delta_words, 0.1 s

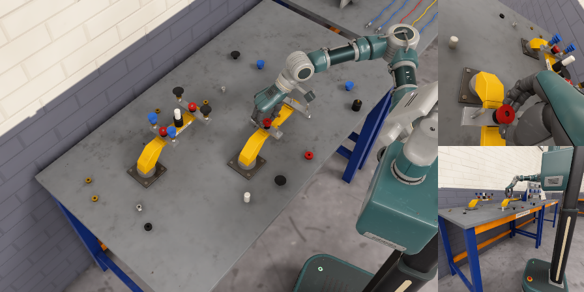R 141 1157 922, 0 100 0, -92 0 -40, 23, tips 13 26 124, 24 66 126, 6 63 125, -10 43 56, -22 41 51. Base. Camera 2155, -1 82 58, 100 2 0

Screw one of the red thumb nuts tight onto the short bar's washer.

R left 3 up 2 near 2 open 4t500498500i500503500m500502500r500500500l500500501 B500500500
